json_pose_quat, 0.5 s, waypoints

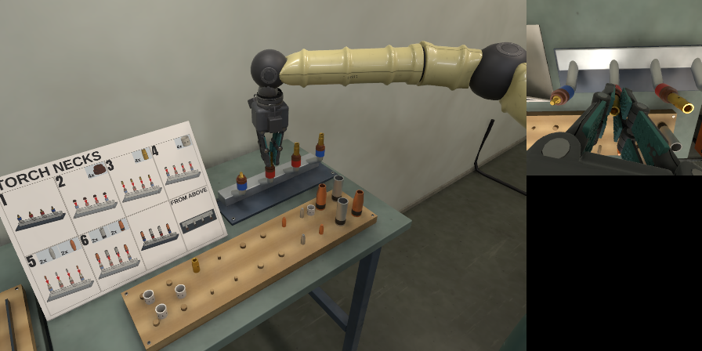R 809 145 125, 0 1 -100, -9 -100 -1, 10. Camera 55 452 643, 76 -29 -58, -37 -93 -2
{"arm": {"position": [0.809, 0.145, 0.125], "rotation": [0.003, -0.999, 0.044, -0.001], "gripper": 0.010}}

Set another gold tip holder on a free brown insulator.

{"arm": {"position": [0.808, 0.144, 0.124], "rotation": [0.000, -0.848, 0.530, 0.001], "gripper": 0.000}}
